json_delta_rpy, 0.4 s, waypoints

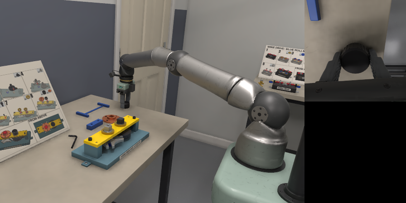R 707 -301 876, 0 0 -100, 6 -100 0, 46. Camera 52 833 1360, 38 -86 -33, -90 -43 8

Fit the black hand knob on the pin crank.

{"arm": {"position": {"x": -6.8, "y": 5.2, "z": 30.8}, "grip": 0.33}}
